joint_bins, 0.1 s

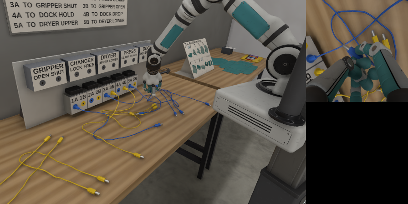R joints -18 49 97 -45 28 -63, 668 115 93, 32 -24 -92, -44 82 -37, 29, tips 0 28 99, 10 -7 145, 16 22 108, -10 7 145, 14 5 118. Torso joints 784. Base. Camera -252 791 593, 71 -54 -45, -57 -82 9

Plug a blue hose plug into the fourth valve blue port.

125 131 123 119 120 113 41 128 128 128 128 128 128 128 128 128 128 128 128 128 128 128 128 128 128 128
